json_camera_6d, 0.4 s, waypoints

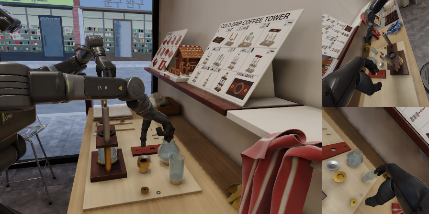R -18 119 758, -3 96 27, 86 -11 50, 80, tips 15 -1 125, 24 94 126, 6 95 126, -10 40 66, -22 39 59. L -271 -106 1027, -2 96 27, -69 -21 70, 30, tips 15 -24 124, 24 -70 125, 6 -69 125, -10 -40 66, -21 -39 60. Base. Camera 1281, 2 -96 -27
{"right": {"position": [-0.018, 0.119, 0.758], "rotation": [-0.511, -0.248, 0.823, 0.859, -0.114, 0.499], "gripper": 0.080, "thumb": [0.015, -0.001, 0.125], "index": [0.024, 0.094, 0.126], "middle": [0.006, 0.095, 0.126], "ring": [-0.010, 0.040, 0.066], "little": [-0.022, 0.039, 0.059]}, "left": {"position": [-0.271, -0.106, 1.027], "rotation": [-0.727, 0.171, -0.665, -0.686, -0.210, 0.697], "gripper": 0.030, "thumb": [0.015, -0.024, 0.124], "index": [0.024, -0.070, 0.125], "middle": [0.006, -0.069, 0.125], "ring": [-0.010, -0.040, 0.066], "little": [-0.021, -0.039, 0.060]}, "base": [0.000, 0.000, 0.000]}

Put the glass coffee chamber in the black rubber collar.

{"right": {"position": [0.059, 0.147, 0.797], "rotation": [-0.495, -0.246, 0.833, 0.869, -0.119, 0.481], "gripper": 0.080, "thumb": [0.015, -0.001, 0.125], "index": [0.024, 0.094, 0.126], "middle": [0.006, 0.095, 0.126], "ring": [-0.010, 0.040, 0.066], "little": [-0.021, 0.039, 0.058]}, "left": {"position": [-0.273, -0.104, 1.039], "rotation": [-0.578, 0.208, -0.789, -0.815, -0.171, 0.553], "gripper": 0.031, "thumb": [0.015, -0.024, 0.124], "index": [0.024, -0.070, 0.125], "middle": [0.006, -0.069, 0.125], "ring": [-0.010, -0.040, 0.066], "little": [-0.021, -0.039, 0.060]}, "base": [0.000, 0.000, 0.000]}
